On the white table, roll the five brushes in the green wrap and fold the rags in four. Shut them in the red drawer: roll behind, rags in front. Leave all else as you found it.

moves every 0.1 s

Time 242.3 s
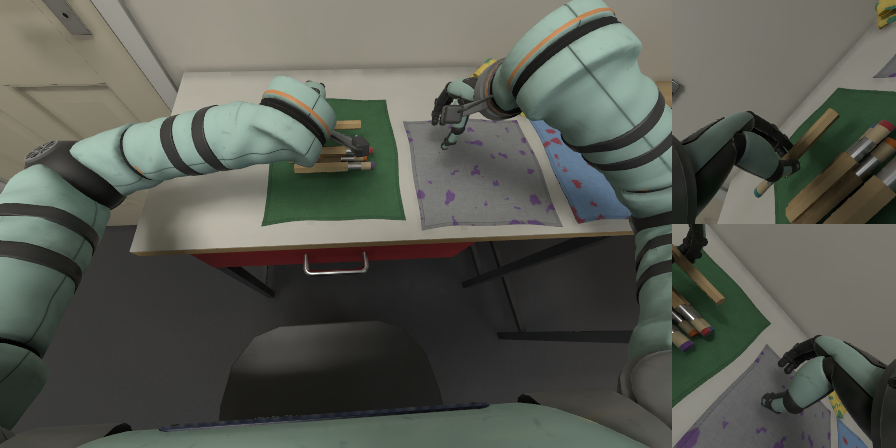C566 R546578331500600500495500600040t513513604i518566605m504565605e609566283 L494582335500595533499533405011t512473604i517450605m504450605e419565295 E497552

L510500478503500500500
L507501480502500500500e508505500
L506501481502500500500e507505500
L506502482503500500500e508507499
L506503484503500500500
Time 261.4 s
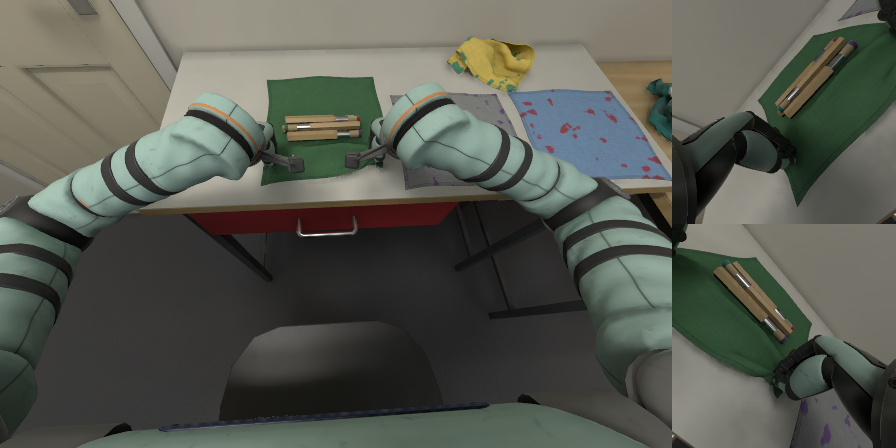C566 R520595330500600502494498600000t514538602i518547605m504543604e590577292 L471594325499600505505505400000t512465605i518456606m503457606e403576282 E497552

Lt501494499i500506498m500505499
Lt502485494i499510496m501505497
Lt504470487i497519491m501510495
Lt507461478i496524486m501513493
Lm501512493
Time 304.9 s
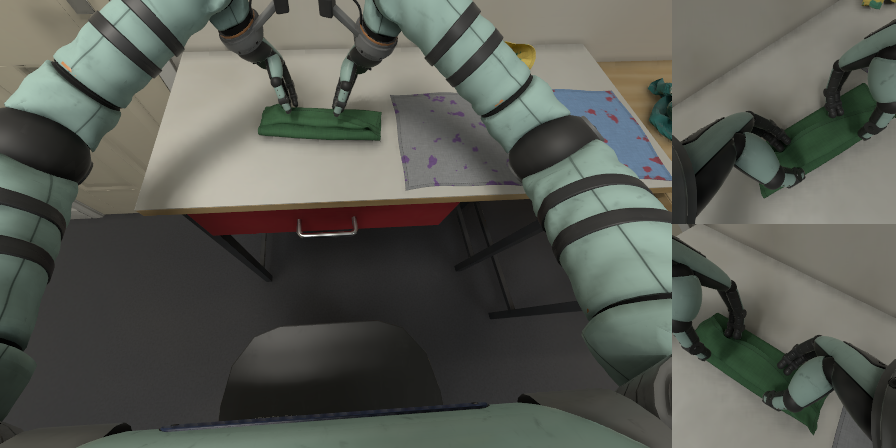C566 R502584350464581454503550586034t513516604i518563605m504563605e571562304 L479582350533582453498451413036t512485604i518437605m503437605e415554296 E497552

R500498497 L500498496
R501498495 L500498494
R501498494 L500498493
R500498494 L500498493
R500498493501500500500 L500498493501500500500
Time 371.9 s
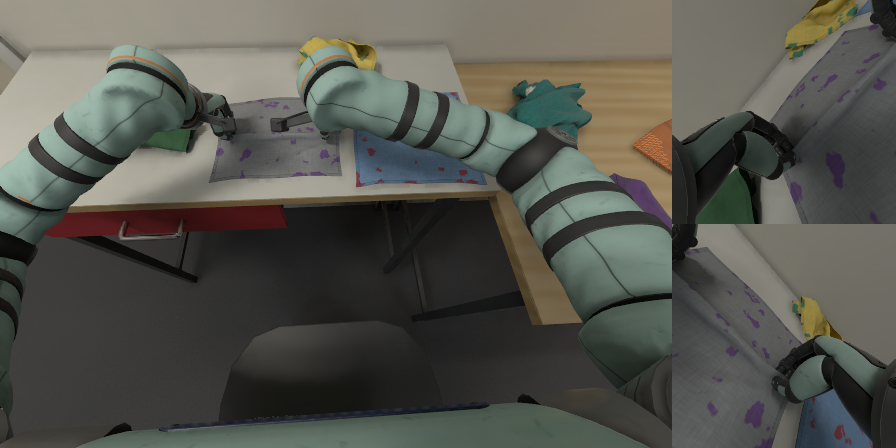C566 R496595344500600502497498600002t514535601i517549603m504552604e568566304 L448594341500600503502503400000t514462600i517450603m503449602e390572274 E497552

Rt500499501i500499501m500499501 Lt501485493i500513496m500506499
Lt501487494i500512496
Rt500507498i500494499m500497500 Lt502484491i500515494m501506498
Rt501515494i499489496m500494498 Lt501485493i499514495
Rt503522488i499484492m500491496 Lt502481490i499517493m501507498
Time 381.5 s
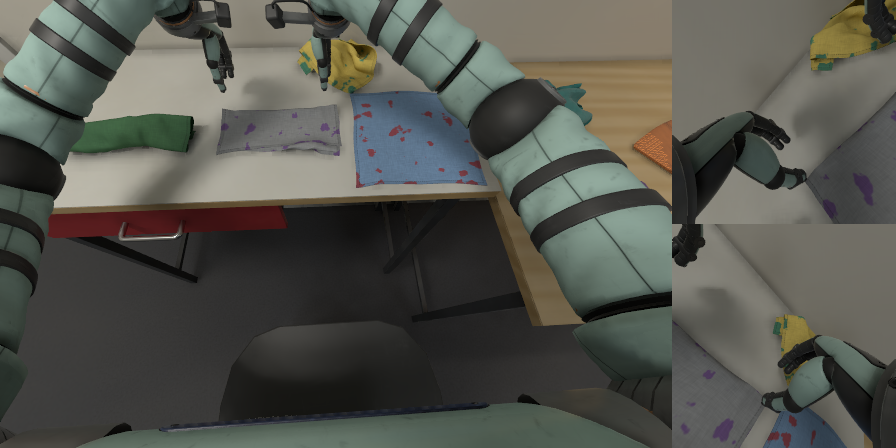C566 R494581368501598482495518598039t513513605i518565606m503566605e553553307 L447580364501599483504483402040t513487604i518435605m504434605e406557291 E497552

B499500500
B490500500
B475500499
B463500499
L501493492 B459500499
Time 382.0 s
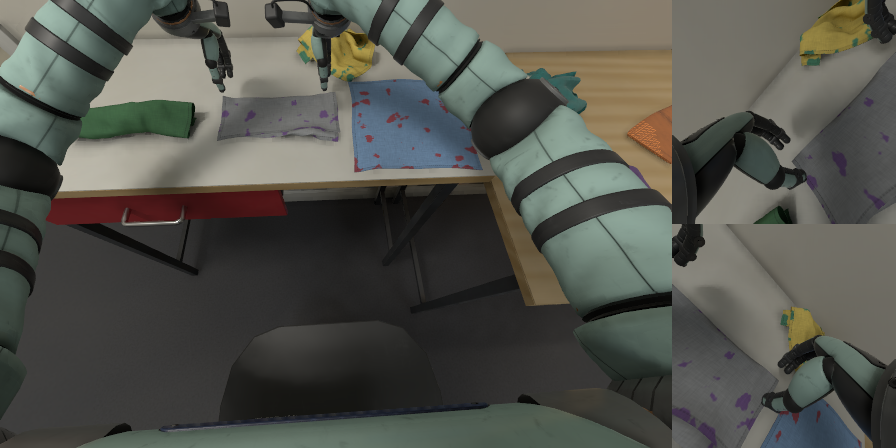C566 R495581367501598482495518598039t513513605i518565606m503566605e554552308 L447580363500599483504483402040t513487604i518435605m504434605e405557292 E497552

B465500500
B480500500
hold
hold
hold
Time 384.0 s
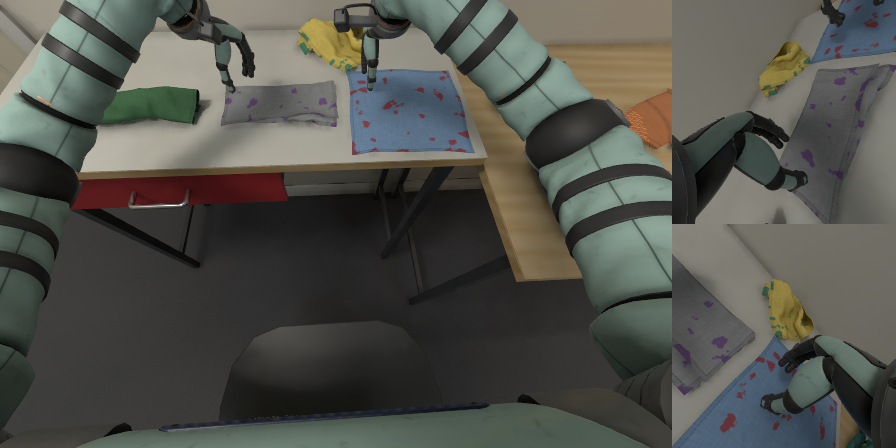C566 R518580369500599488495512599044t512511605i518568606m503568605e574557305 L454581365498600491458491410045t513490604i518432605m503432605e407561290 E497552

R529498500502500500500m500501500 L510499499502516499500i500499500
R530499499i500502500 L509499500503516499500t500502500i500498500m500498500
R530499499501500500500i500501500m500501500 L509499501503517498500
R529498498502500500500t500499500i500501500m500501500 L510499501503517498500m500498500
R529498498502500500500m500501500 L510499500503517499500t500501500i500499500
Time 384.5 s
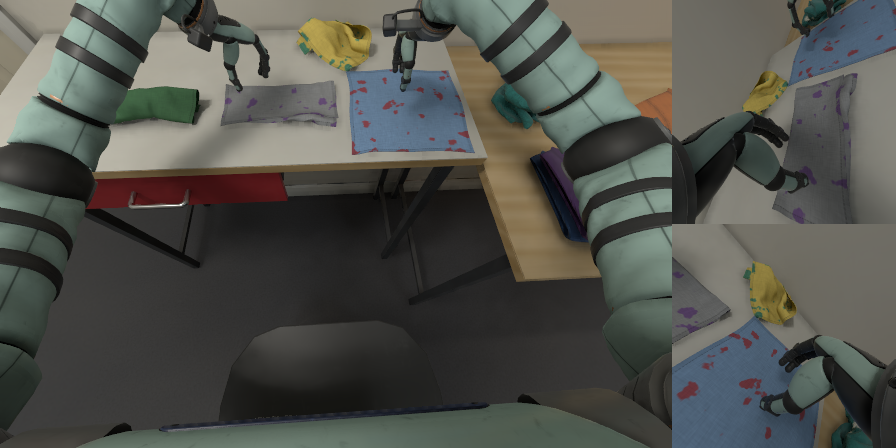C566 R534580369500600492495508600047t512510605i518569606m503569605e586559301 L459582366499600497432497427049t512491604i518430605m503430605e411563292 E497552

R530499499502500500500t500498500i500501500m500502500 L509499500503517499500t500502500i500499500
R530499499502500500500 L509499501503516498500i500499500m500499500
R529499499502500500500 L509499501502516498500i500499500m500499500
R523498498 L508501500501515499500
R518499498502500500500 L507503499501514500500i500499500m500499500
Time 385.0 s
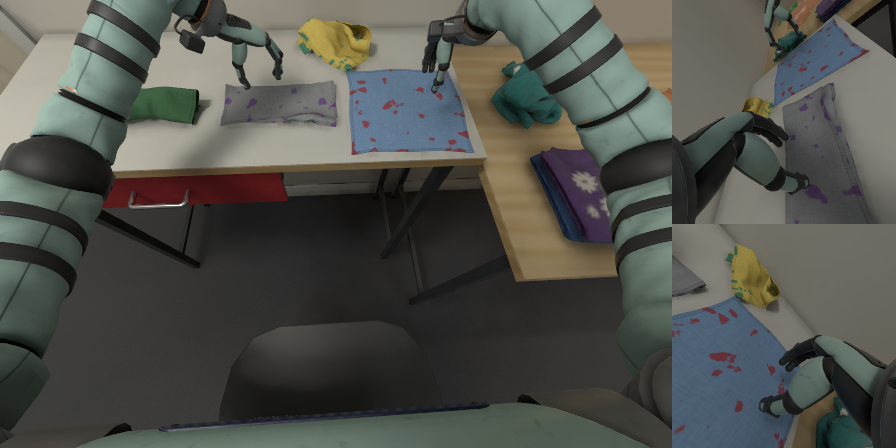C566 R549581369500600495494505600050t512508605i518570606m503571605e597560295 L464583367501600500413501451052t512493605i518429605m503428605e416563294 E497552

R515499498 L506504498501513500500
R514499498502501500500 L506504498500512499500t500501500i500499500m500499500
R514500498502500500500 L506504499500512499500
R515500498502500500500 L506504499501513500500i500499500
R515499497 L507504498501513500500
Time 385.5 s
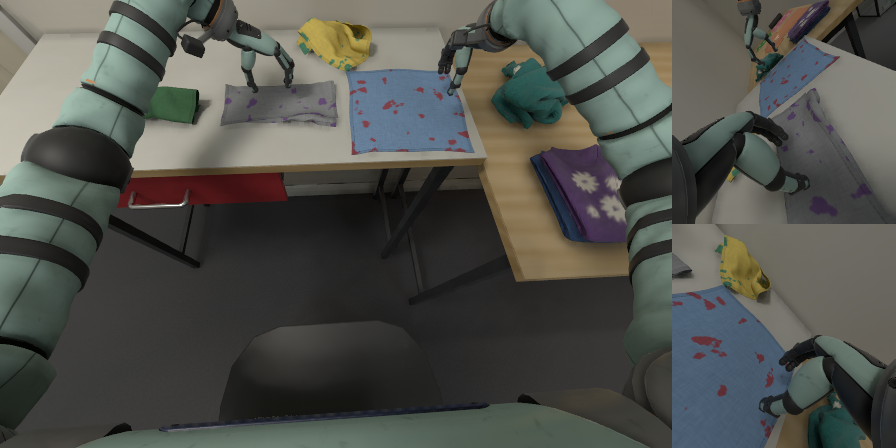C566 R557581368499600499495501600050t512508605i518570606m503571605e603561290 L467586367502600501403502474054t512494605i518428605m503428605e422561296 E497552

R515498497502500500500 L507504498500513499500t500501500m500499500
R515499497502500500500 L507505498500513499500
R514500497502500499500 L506505499500512500500
R508499498 L503502498500507500500
hold
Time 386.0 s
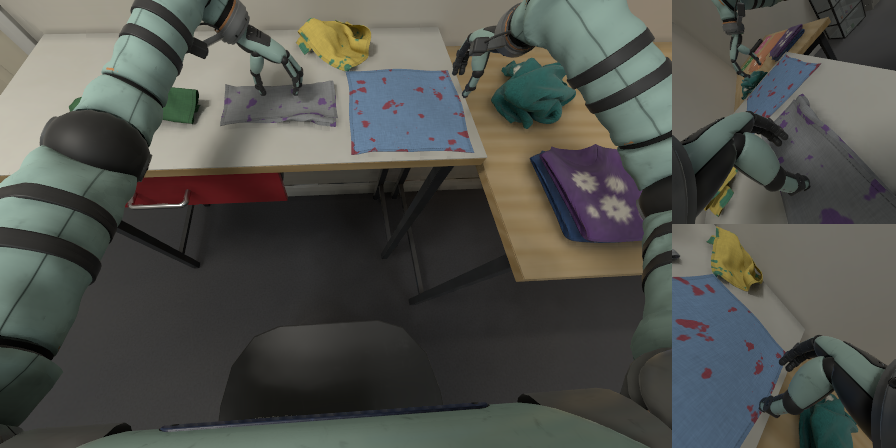C566 R564582368500600502494498600050t512508605i518570606m503571605e608561286 L470589367503600500400503493055t512494605i518427605m503427605e430558299 E497552

hold
hold
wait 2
L498499498
R498498499
L498498498
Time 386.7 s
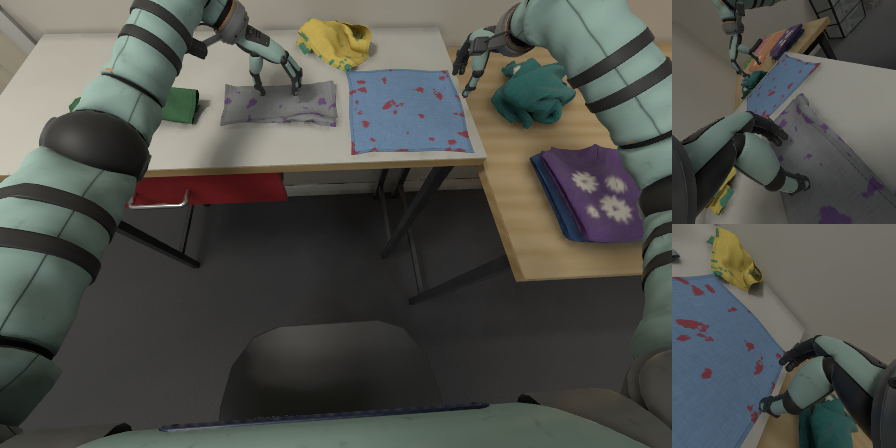C566 R563581368500600502495498600050t512508605i518570606m503571605e608561286 L470589367503600500400503493055t512494605i518427605m503427605e430558299 E497552

hold
L499498497
hold
L499500497
L498503497
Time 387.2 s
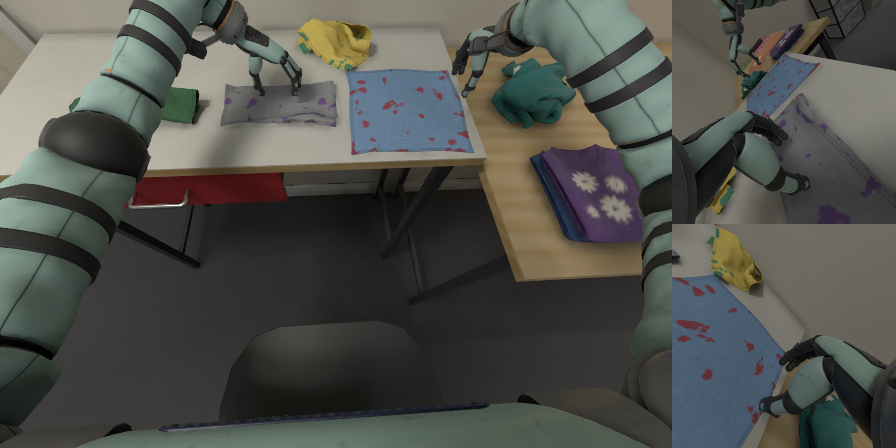C566 R563581368500600502495498600050t512508605i518570606m503571605e608561286 L470589366503600500400503493055t512494605i518427605m503427605e429558299 E497552

L497505497
L497506497
L498505497
L499503498
L499503498
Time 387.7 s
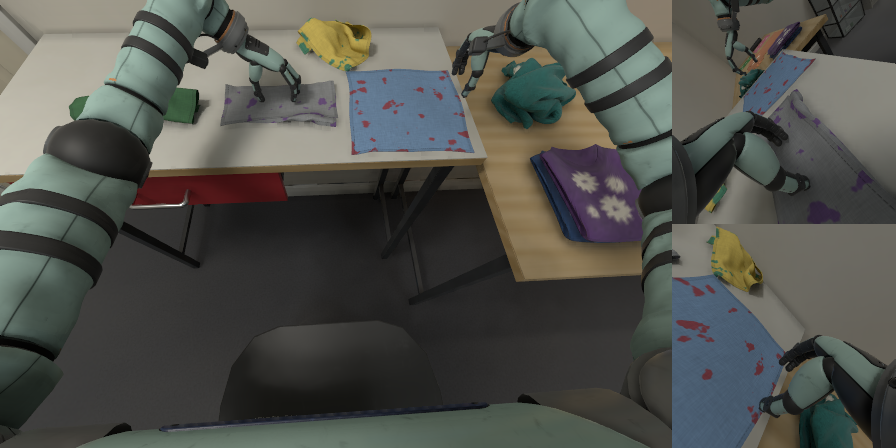C566 R563581368500600502495498600050t512508605i518570606m503571605e608561286 L469592366503600500400503493055t512494605i518427605m503427605e429560298 E497552

L499503498
L500502498
L500502497
L500502497
R499499499 Lt501499500
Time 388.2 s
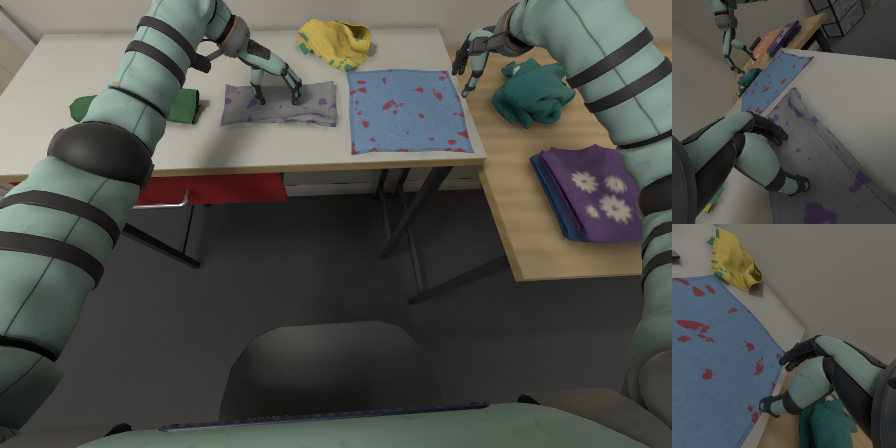C566 R563581368500600502495498600050t512508605i518570606m503571605e608561286 L469594366503600501400503493056t511495604i518427605m503427605e429561298 E497552

L499501498500500500500
hold
hold
Lt501496500i500503500m500501500
Lt501488500i500508500m500504500
Lt502481498i500512499m500506499
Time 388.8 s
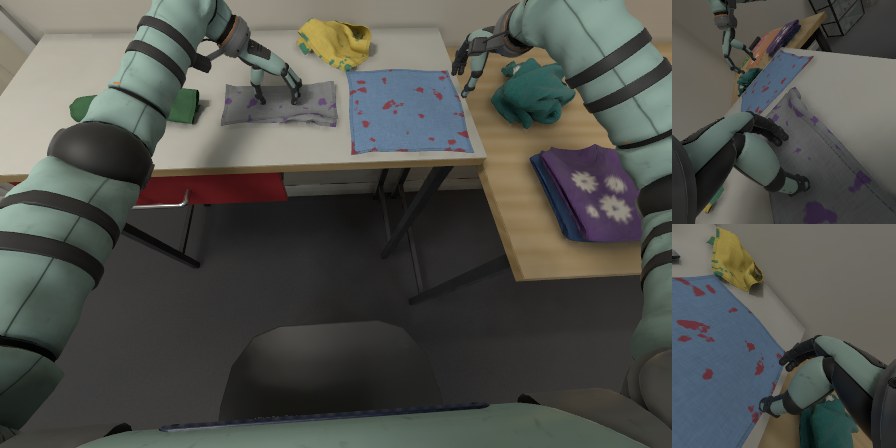C566 R563582368500600502495498600050t512508605i518570606m503571605e608561286 L469594366502600501400502493052t512494604i518430605m503428605e429561298 E497552

Lt502480498i500512499m500507499
Lt502482497i500511498m500508499
Lt501492499i500507499m500507500
Lt500498500i500503500m500504500
L499500498t499506502i500497501m500500501
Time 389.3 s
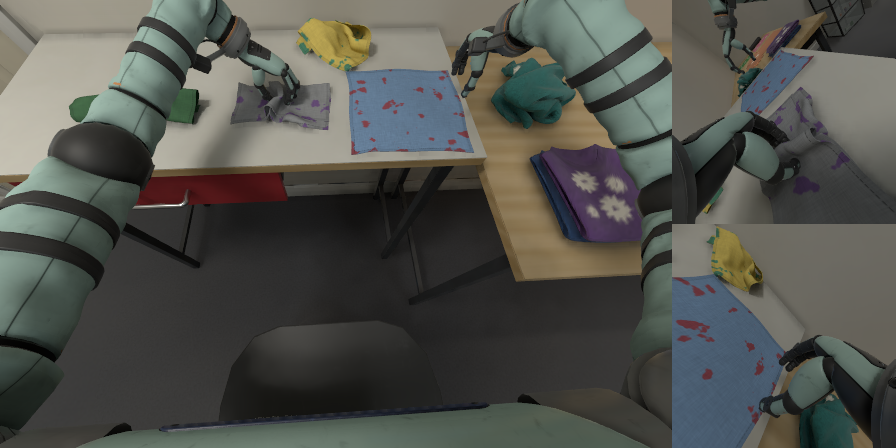C566 R563582368500600502495498600050t512508605i518570606m503571605e608561286 L469594366503600501400503493020t514474602i518443604m503438604e429561298 E497552

Lt499512502i500492501m500496501
Lt499514502i500491501m500495501
Lt499514501i500491501
Lt500512501i500494501m500497501
Lt500510501i500496501
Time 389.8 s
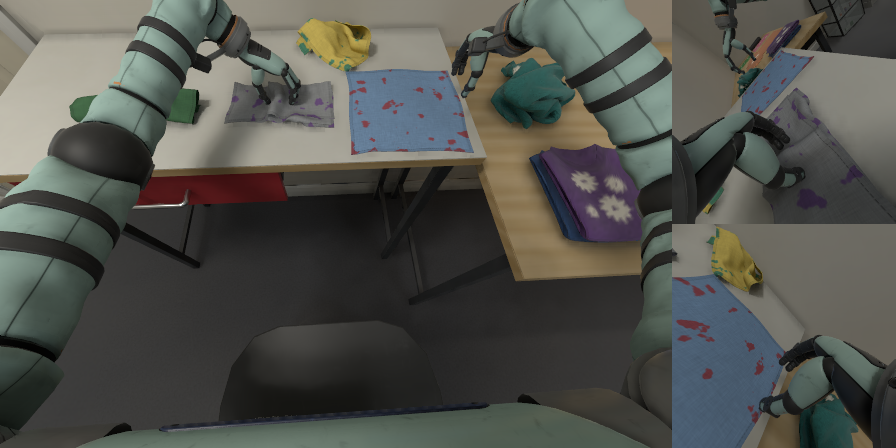C566 R563582368500600502495498600050t512508605i518570606m503571605e608561286 L469594366503600501400503493040t513486604i518433605m503434605e429561298 E497552

hold
Lt500498500i500501500m500501500
Lt501486499i500508499m500504499
Lt502475495i500515497m500507498
Lt503467490i499520495m500510497
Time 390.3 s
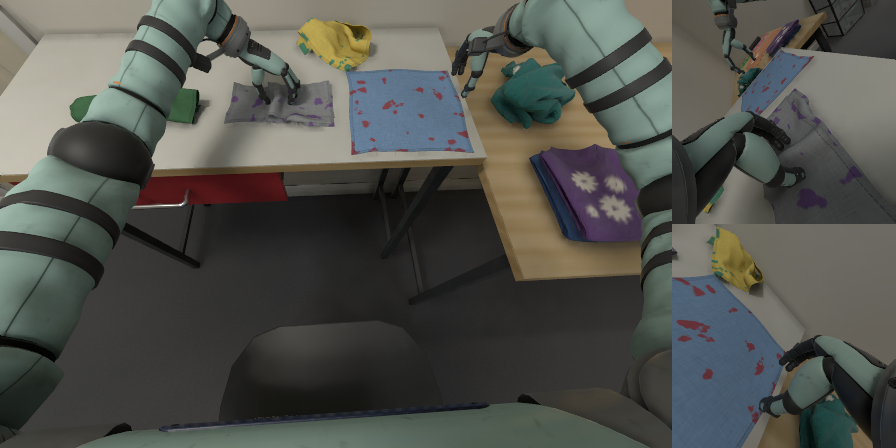C566 R563582368500600502495498600050t512508605i518570606m503571605e608561287 L469594366502600501400502493030t513480604i518439605m503437605e429561298 E497552

Lt503472490i499518495m500511498
Lt501489496i500508498m500507499
Lt499502502i500501500m500502501
Lt499505503i500500501
Lt499506503i500500501m500500501
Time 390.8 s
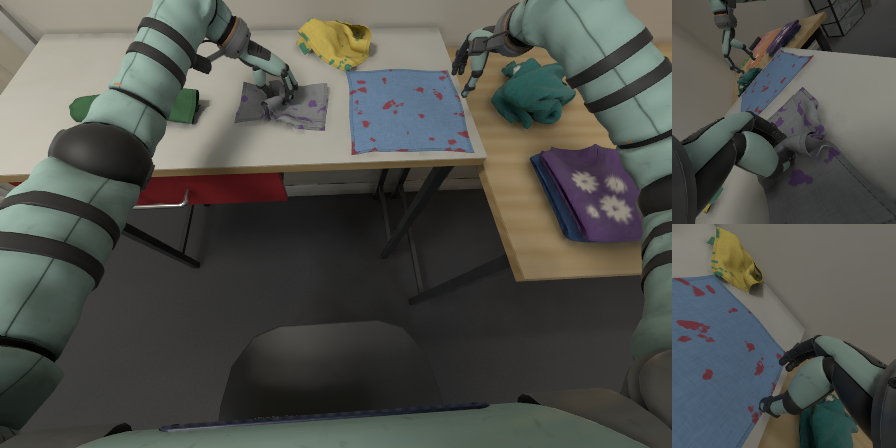C566 R563581368500600502495498600050t512508605i518570606m503571605e608561286 L469594366503600501400503493003t514463600i517449603m503446603e429561298 E497552

Lt499510504i500497502m500498502
Lt499513503i501493502m500496502
Lt499513503i501492502m500495502
Lt499513502i501492501m500495501
Lt500511501i500493501m500495501
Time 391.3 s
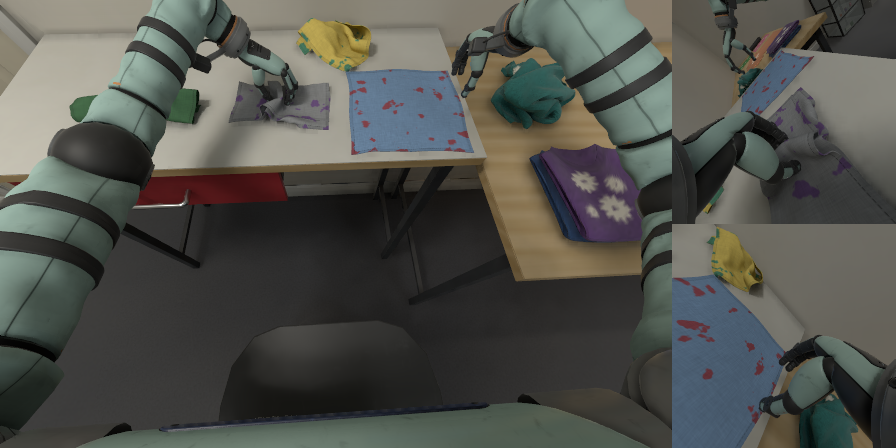C566 R563582368500600502495498600050t512508605i518570606m503571605e608561287 L469594366503600501400503493021t513476604i518443605m504442605e429561298 E497552

Lt500510501
hold
Lt500498500i500501500m500501500
Lt501487498i500507499m500504499
Lt502477494i500514496m500507498
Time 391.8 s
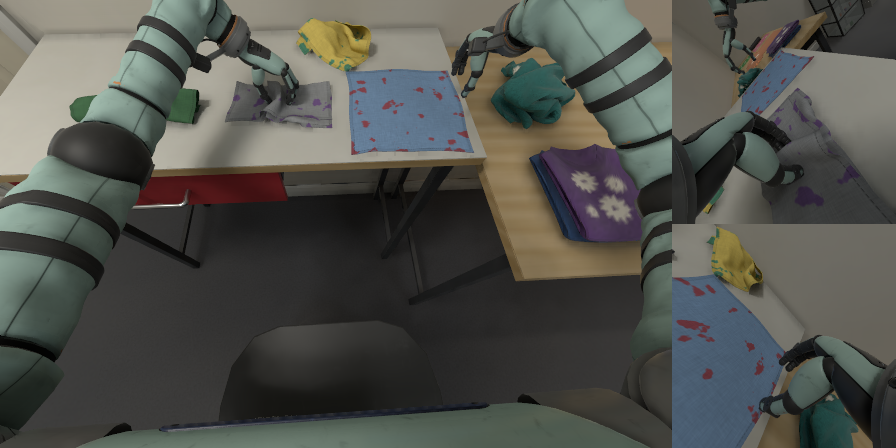C566 R563582368500600502495498600050t512508605i518570606m503571605e608561287 L469594366503600501400503493026t513479604i518441605m504441605e429561298 E497552

Lt503472490i499518494m500509497
Lt503476489i499516494m500509497
Lt502487494i500510497
Lt501490496i500508498m500503500
Lt501491497m500503500
hold
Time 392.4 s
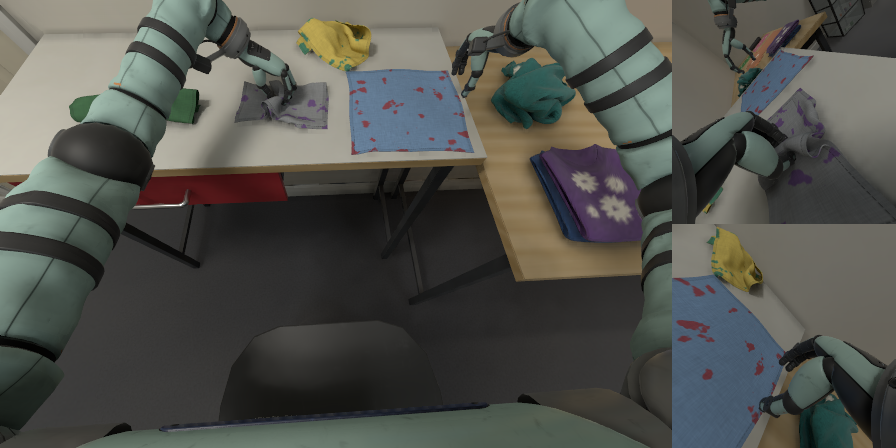C566 R563581368500600502495498600050t512508605i518570606m503571605e608561286 L469594366503600501400503493000t514463601i517451603m503450603e429561298 E497552

Lt501488495i500510497m500505499
Lt501487494i500512496
Lt502483492i499514495m500507498
Lt503478488i499518492m501508497
Lt503477487i499518492m501509497
Lt504476486i501519491m501508496
Li502520491m500508496
Lm500509496
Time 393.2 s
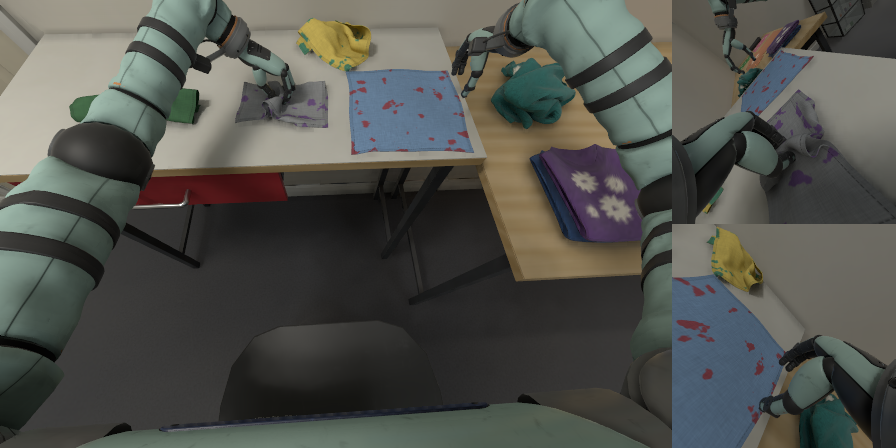C566 R563582368500600502495498600050t512508605i518570606m503571605e608561286 L469594366503600501400503493000t513463601i516451604m504452604e429561298 E497552

Lt504475486
hold
Lt503475485i499521490
Lt503474485m501510496
hold
L499500498m500510495
L499497497
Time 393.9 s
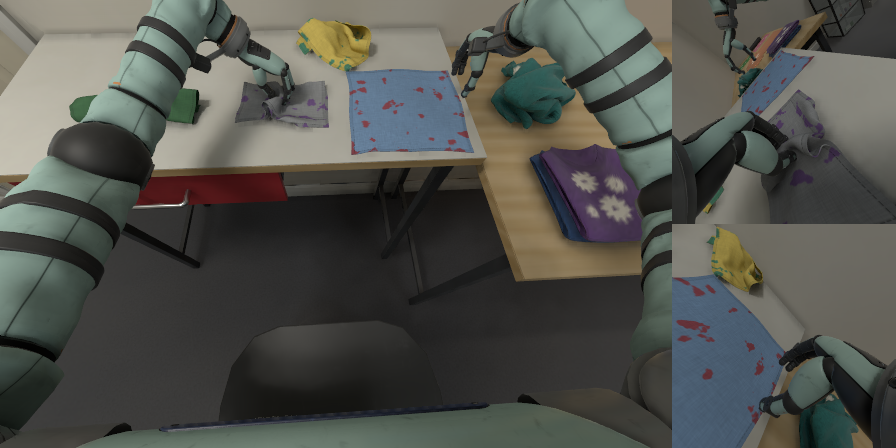C566 R563582368500600502495498600050t512508605i518570606m503571605e608561286 L469594366503600501400503493000t514462602i517451605m504453605e429561298 E497552

L499493497i499522489
L500489498
L500487498
L499484497
L498480497
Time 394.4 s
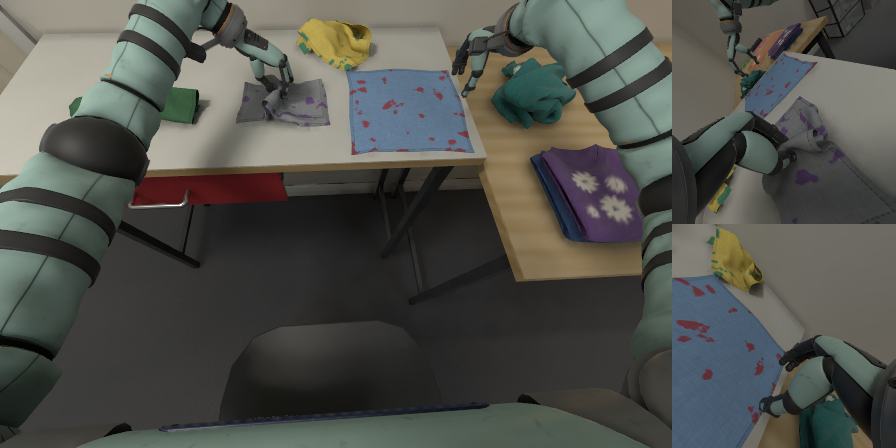C566 R563581368500600502495498600050t512508605i518570606m503571605e608561286 L469589366502600501400503493000t514462602i517451605m503453604e428559298 E497552

L499478497
L500478497
L499478496
L498478495
L497477494500497500500
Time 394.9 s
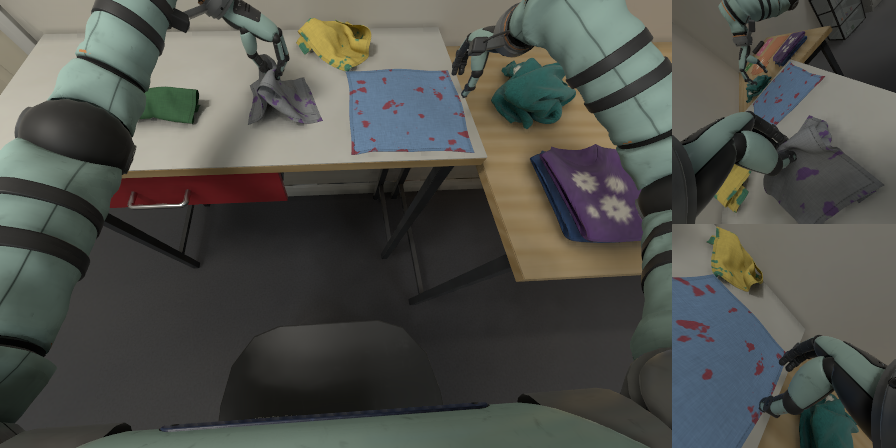C566 R563582368500600502495498600050t512508605i518570606m503571605e608561286 L469577365503600501400503493000t514462602i517451605m503454604e427554299 E497552

L497475494500494500500
L497474495500494500500
L498474495500494499500
L497473496500494499500
L496475497500494500500
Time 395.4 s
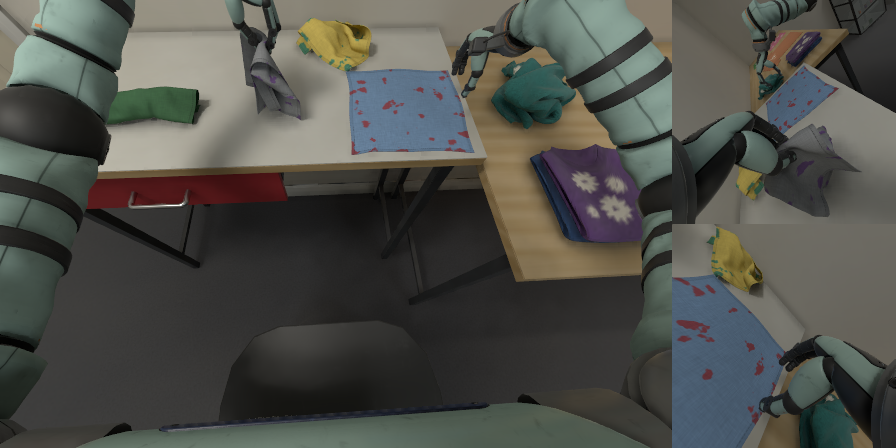C566 R563582368500600502495498600050t512508605i518570606m503571605e608561286 L468564363503600501402503482000t514462602i517451605m503453604e423550299 E497552

L497484498500496500500
L499494498
hold
hold
hold
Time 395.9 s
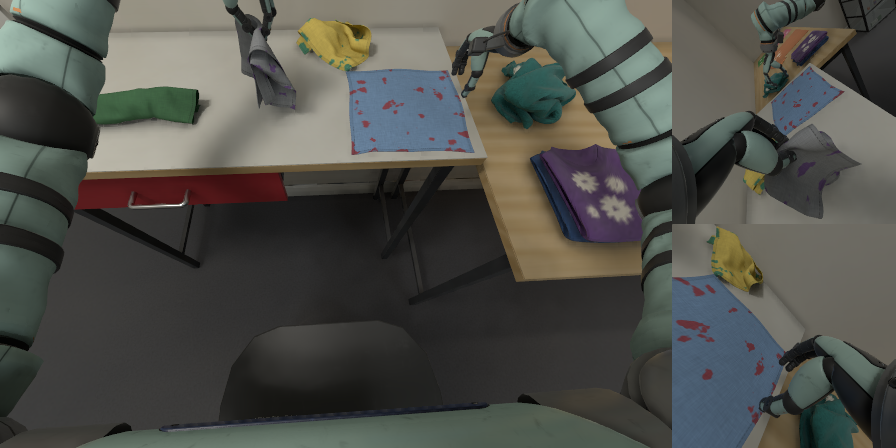C566 R563582368500600502495498600050t512508605i518570606m503571605e608561286 L467560363503600501402503478000t514462602i517451605m503453604e422548299 E497552

hold
hold
hold
hold
hold
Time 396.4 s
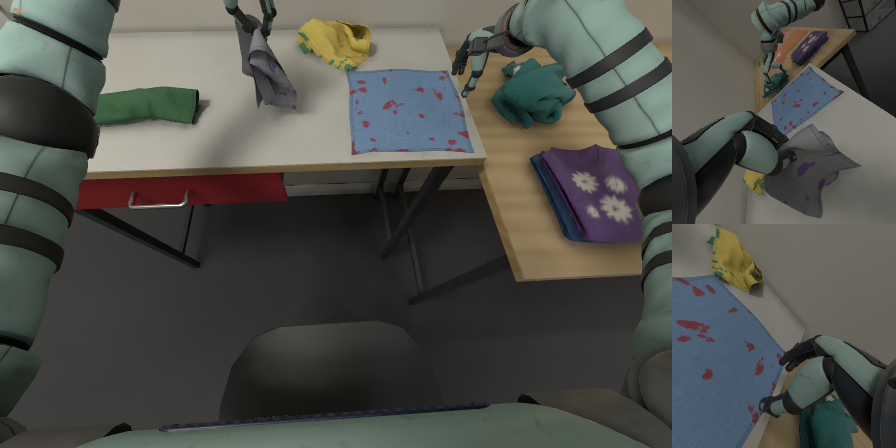C566 R563582368500600502495498600050t512508605i518570606m503571605e608561286 L467560363503600501402503478000t514462602i517451605m503453604e422548299 E497552

hold
hold
hold
hold
hold
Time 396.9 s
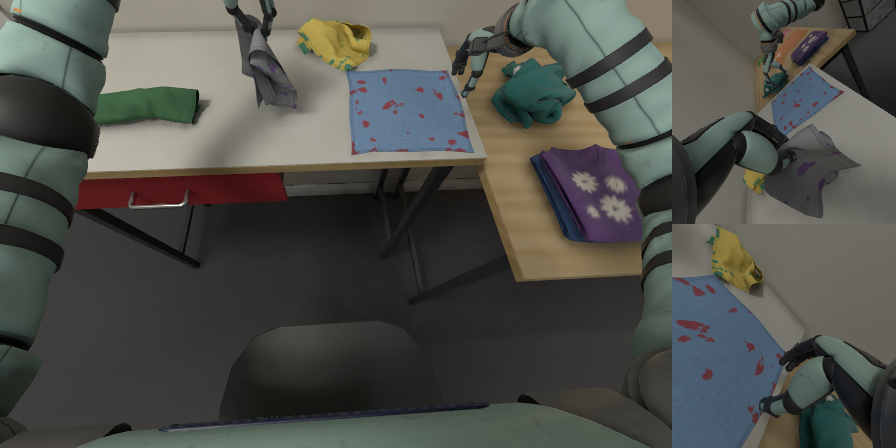C566 R563582368500600502495498600050t512508605i518570606m503571605e608561286 L467560363503600501402503478000t514462602i517451605m503453604e422548299 E497552

hold
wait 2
L497497498500499500500
L486492495500494500500
L474486493500489500500
L468484492500488500500
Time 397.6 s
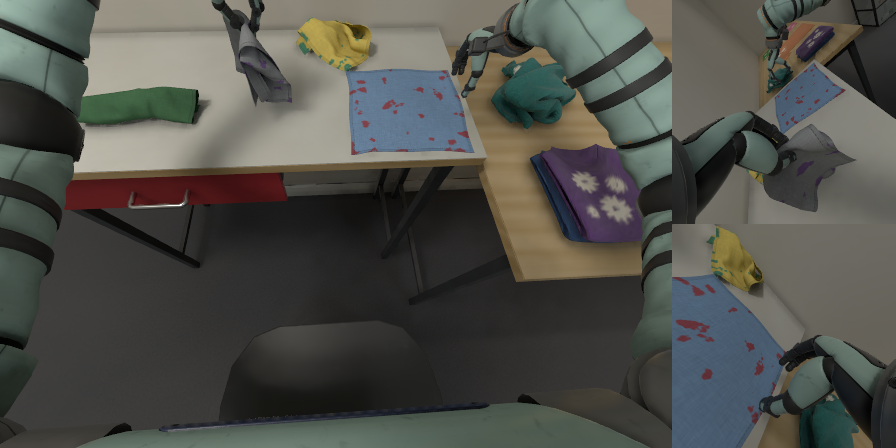C566 R563582368500600502495498600050t512508605i518570606m503571605e608561286 L461557362502600501405503470000t514462602i517451605m503453604e416548297 E497552

L467485491500488500500
L467484492500487500500
L466485492500487500500
L463490493500486500500
L460495495500485499500
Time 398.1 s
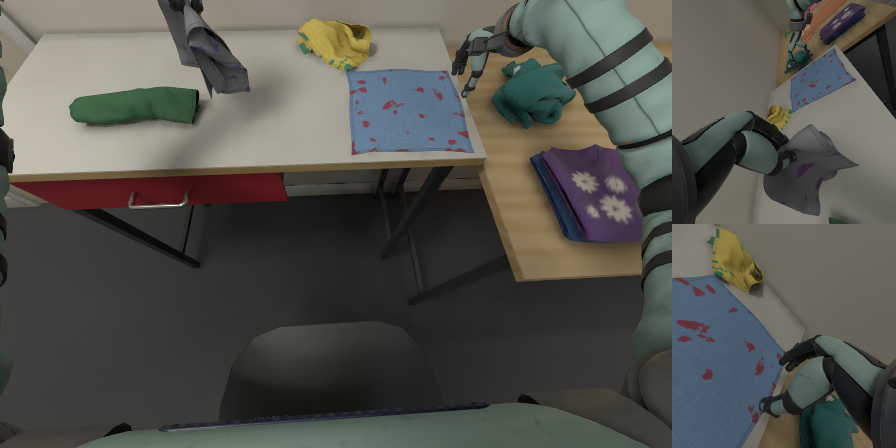C566 R563582368500600502495498600050t512508605i518570606m503571605e608561286 L443551358502600502415503447000t514462602i517451605m503453604e401547290 E497552

L457497496500485499500
L456496497500485500500
L457496496501484500500
L457498496501484500500e484503486
L457499494500485500500
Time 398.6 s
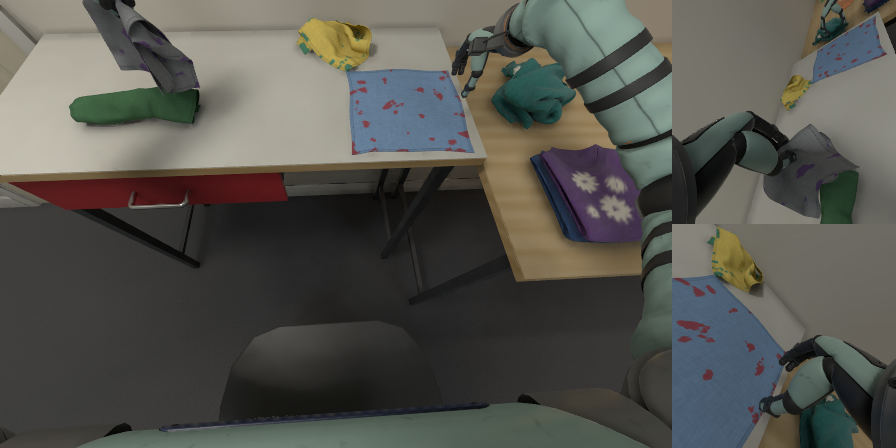C566 R563581368500600502494498600050t512508605i518570606m503571605e608561286 L419550357502600504435505425000t514462602i517451605m503453604e389547281 E497552

L457499493500485500500
L457498495501484500500
L457498497501484500500
L457498497500485500500
L458497496500485500500
